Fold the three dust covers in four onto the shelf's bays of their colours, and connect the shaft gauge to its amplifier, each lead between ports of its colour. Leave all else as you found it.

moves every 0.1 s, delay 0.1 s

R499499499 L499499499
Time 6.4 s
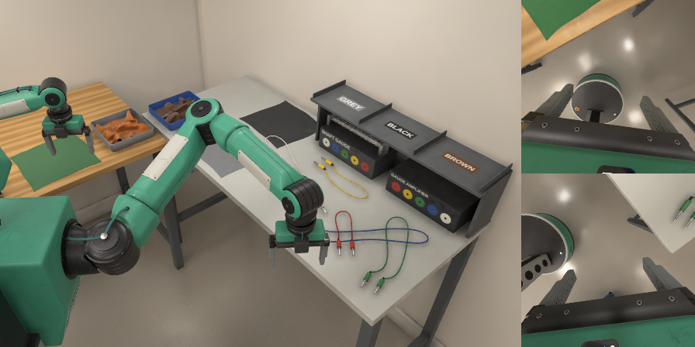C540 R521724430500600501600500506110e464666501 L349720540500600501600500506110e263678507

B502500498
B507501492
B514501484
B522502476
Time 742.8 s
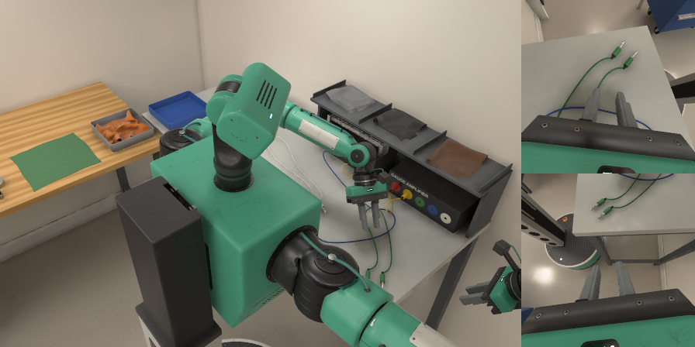C540 R621730412455581538565500576026e601675308 L581745478513581443403500477026e497688561

L496509477500518499500
L496509477500517499500
L496509477500517500500e523506482
L496508479500517500500
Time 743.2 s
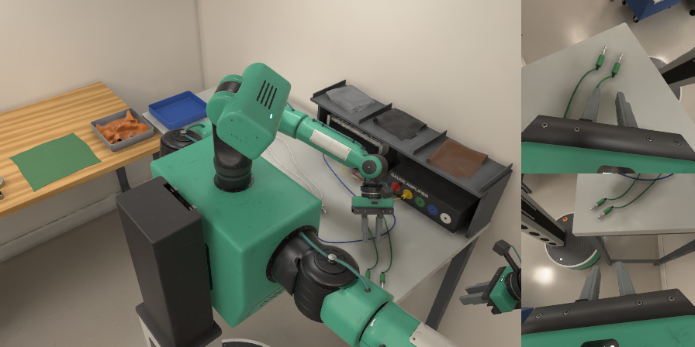C540 R621730412455581538565500576026e601675308 L580750468498581441400500503026e506693554

L497507481500515500500
L497506485500512500500
L497503490500508499500
L498501496
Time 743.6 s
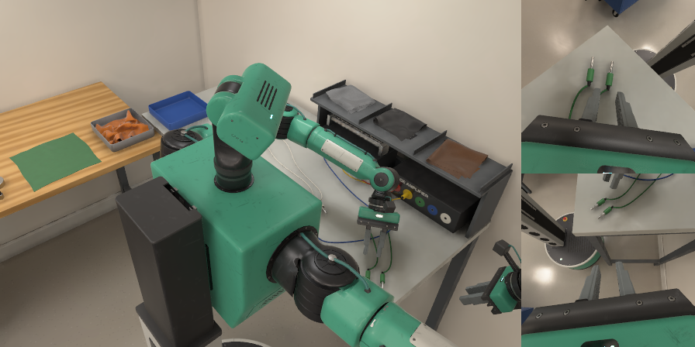C540 R621730412455581538565500576026e601675308 L579753460485581443403499525026e514695547

L498500499500501500500
hold
hold
L498502497
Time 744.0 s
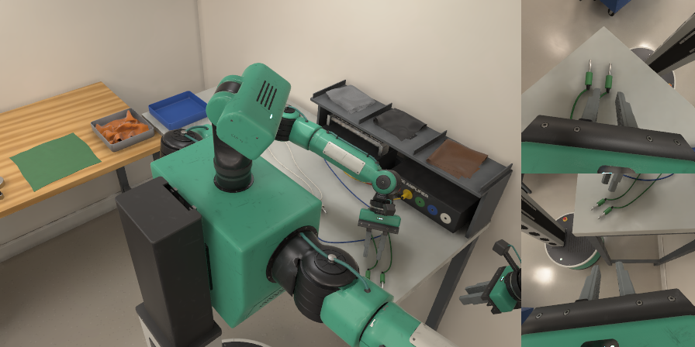C540 R621730412455581538565500576026e601675308 L579754459483581444404500529026e515695546

L496506495500499500500
L494510492500498500500
L493513490500497500500
L493513489500497500500
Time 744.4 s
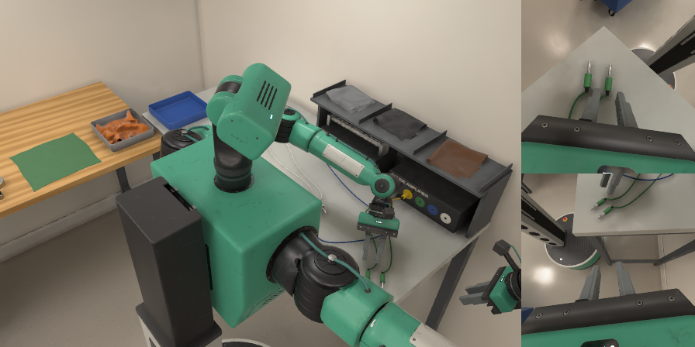C540 R621730412455581538565500576026e601675308 L578756457484581444404500527026e515697545

L495511491
L496509493500499499500
L497507495e502502497
L498505497
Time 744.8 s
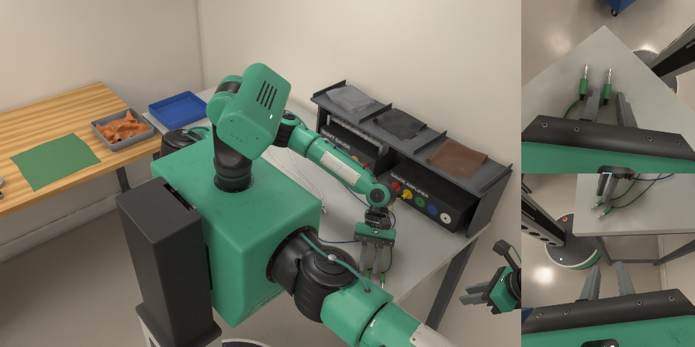C540 R621730412455581538565500576026e601675308 L576761453485581443403500525026e515700544

L499503499
hold
hold
L498499500500500500489
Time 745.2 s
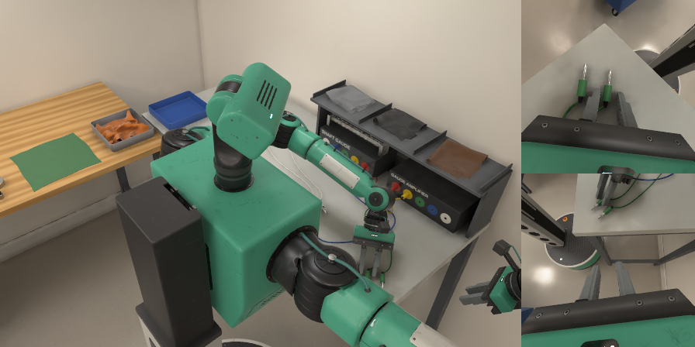C540 R621730412455581538565500576026e601675308 L576763452486581443403500524026e516701544

hold
hold
hold
L499499500500500500485
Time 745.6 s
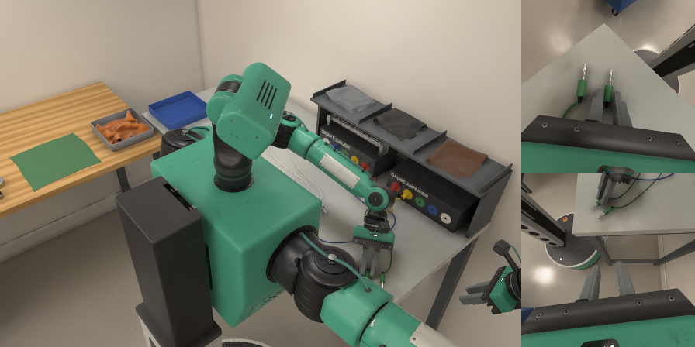C540 R621730412455581538565500576026e601675308 L576763452486581443403500524015e516701544

hold
hold
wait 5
L499496501500499500500
L499491503500497500500
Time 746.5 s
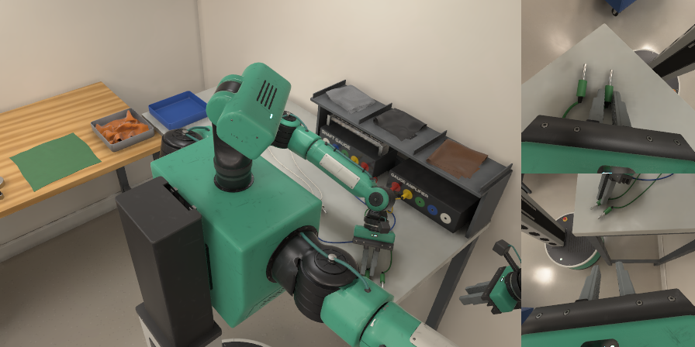C540 R621730412455581538565500576026e601675308 L576763452485581443403500524013e516701544

L500485506500495500500
L500481508500494500500
L501479511500492500500
L501480514500489500500e489485514
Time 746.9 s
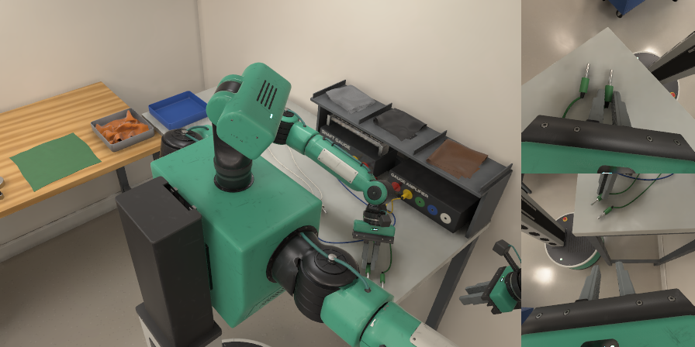C540 R621730412455581538565500576026e601675308 L577758454489581442402500518013e514698547

L502483518500486500500
L501486520500485500500
L501487522500483500500
L501487523500482500500
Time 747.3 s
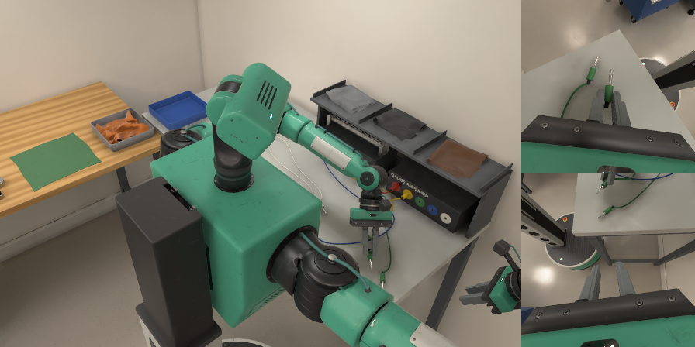C540 R621730412455581538565500576026e601675308 L578751461500581441400500499013e508692553

L502487524500482500500
L502487523500483500500
L502487524500482500500e480485514
L501488524500482500500e482483512
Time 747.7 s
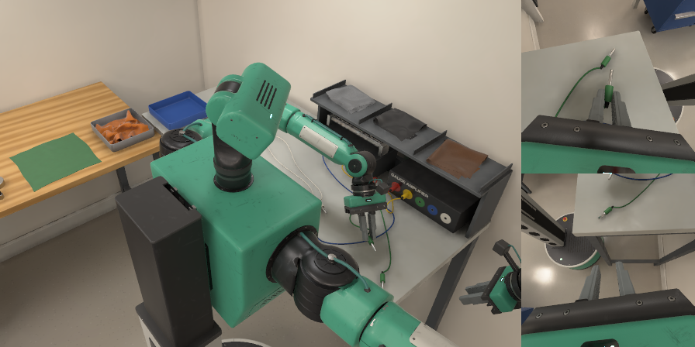C540 R621730412455581538565500576026e601675308 L579746471515581443404500474013e499688560

L501488524500482500500e482485511
L501488524500483500500
L501489526500482500500
L499491527501482500500
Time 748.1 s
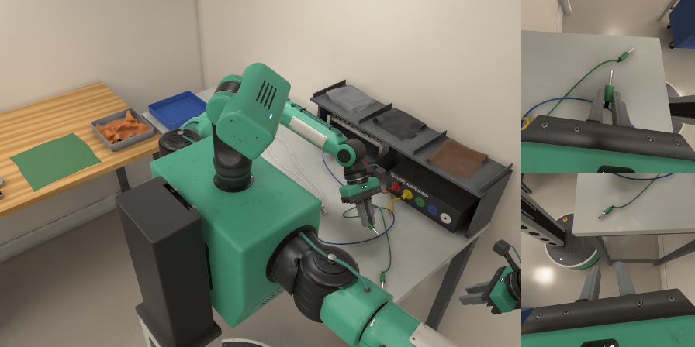C540 R621730412455581538565500576026e601675308 L580741481529581449414500449013e491681565

L498494529501482500500
L496497531500482500500
L495498531500483500500
L495498531500483500500
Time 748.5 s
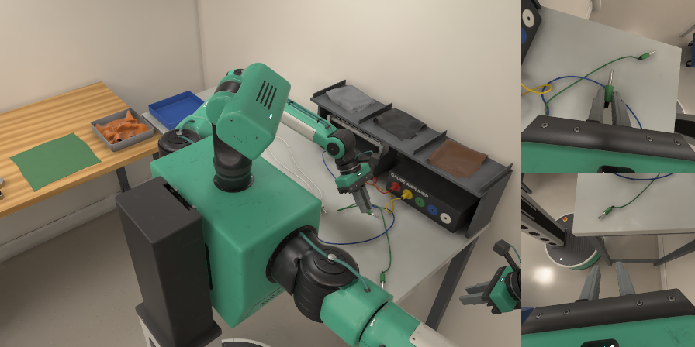C540 R621730412455581538565500576026e601675308 L580738493542581459430500428013e481677569

L496498532500482500500e480495506
L495499532500482500500e481494505
L495499532501482500500
L495498532501482500500
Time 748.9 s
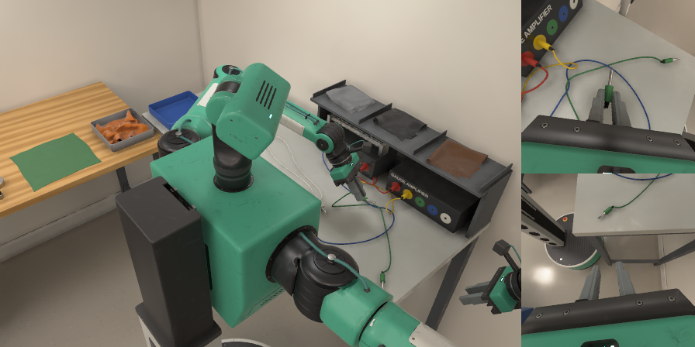C540 R621730412455581538565500576026e601675308 L578738507551581471451499413013e472675571

L494498532500482500500
L494498532500482500500
L494499532501482500500
L492501533501482500500
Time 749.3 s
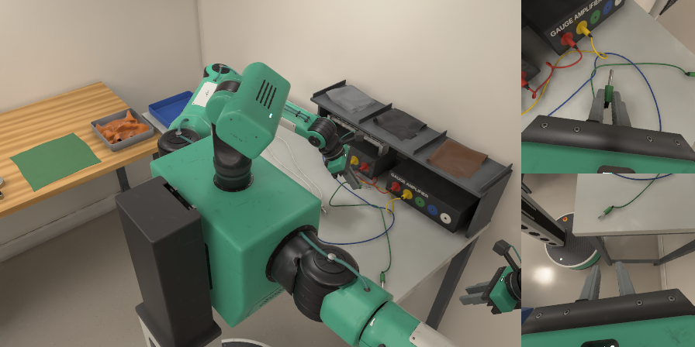C540 R621730412455581538565500576026e601675308 L576737520557581485475500403013e465675573

L490503533500482500500
L488505534500482500500
L487507534500482500500e486502501
L487507534501482499500
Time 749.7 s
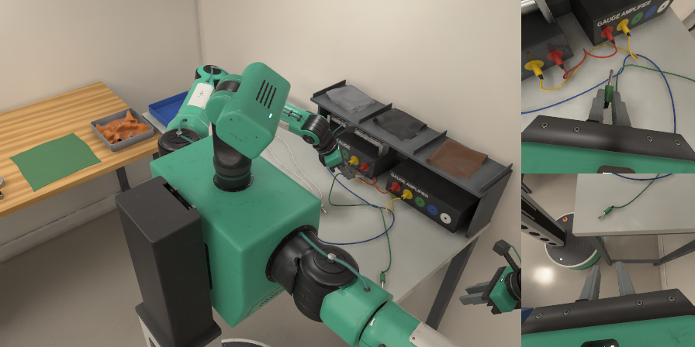C540 R621730412455581538565500576026e601675308 L572739534558581501501500400013e458677574

L487507533501483500500
L485508534500482500500
L485508534500482500500
L486509533500482500500
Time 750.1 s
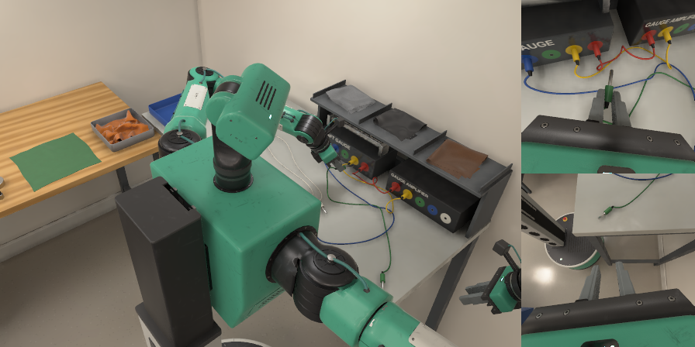C540 R621730412455581538565500576026e601675308 L567742549556581516527500404013e451679574

L489510532500483500500
L492512530501484499500e497504500
L497514526501486499500
L501515522501489499500
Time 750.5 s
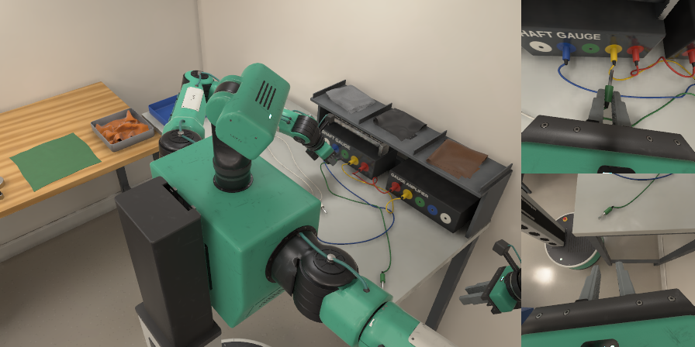C540 R621730412455581538565500576026e601675308 L562747562551581530550500414013e448682574

L504515520501491499500
L506512517501492499500
L507507513
L507503509500498500500
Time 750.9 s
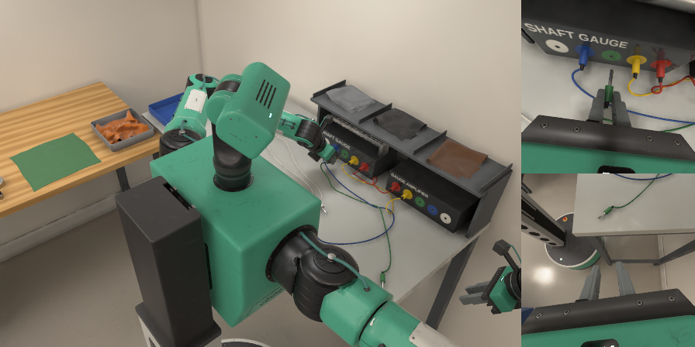C540 R621730412455581538565500576026e601675308 L564753571547580538562500422013e451685573

L506499507
L504499504
hold
hold
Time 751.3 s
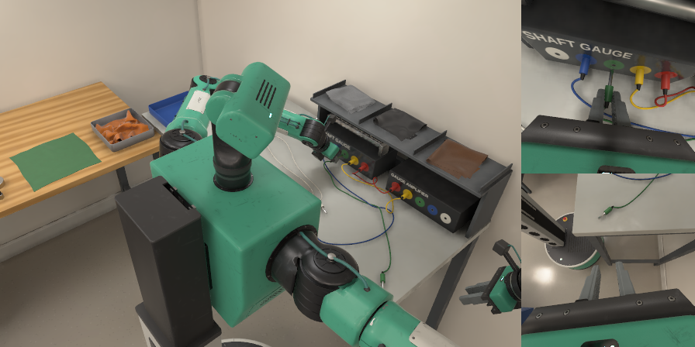C540 R621730412455581538565500576026e601675308 L567754574546580538564500423013e454686573

hold
hold
L501499500
L502499501
L503499501
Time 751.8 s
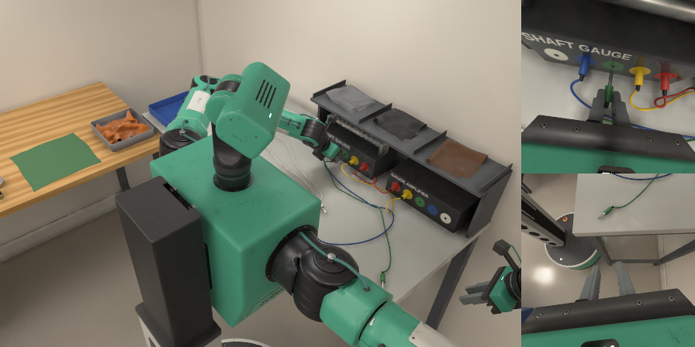C540 R621730412455581538565500576026e601675308 L568754574546580538563500423013e454686573

L502499502
L502499502
L501499502
L501499502
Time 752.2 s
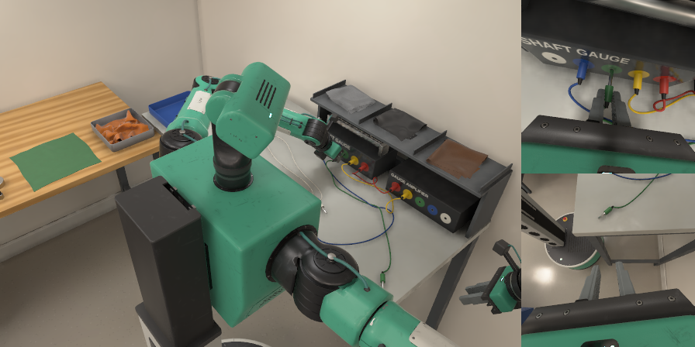C540 R621730412455581538565500576026e601675308 L569754575546580538563500423013e455686573

L502499502
L502499502
L502500502
L502500502
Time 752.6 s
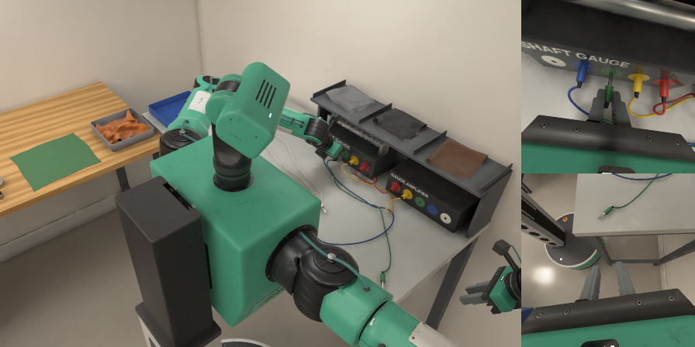C540 R621730412455581538565500576026e601675308 L570754576546580539564500423013e456686573

L501499502
L501499501
hold
hold
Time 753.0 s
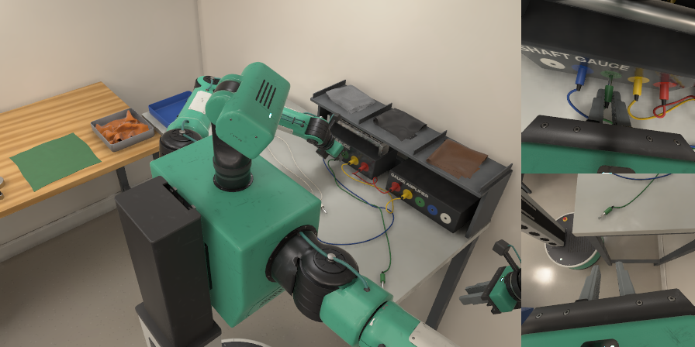C540 R621730412455581538565500576026e601675308 L571754577546580538564500423013e457686573

L500499501
L501499502
L502499503
L503499503
L504499504
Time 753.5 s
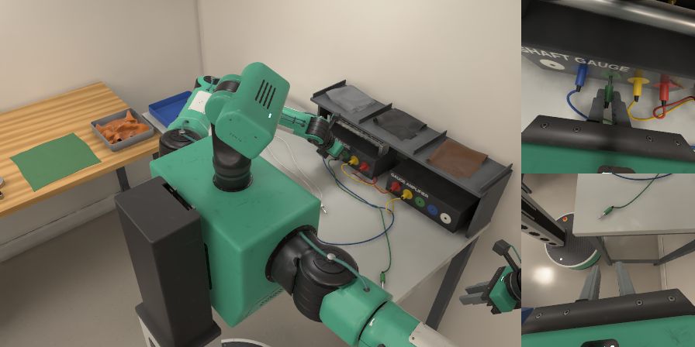C540 R621730412455581538565500576026e601675308 L571754577546580538563500423013e457686573

hold
L503499503
L503500504501500498500e504498500
L504500504500500499500e505497500
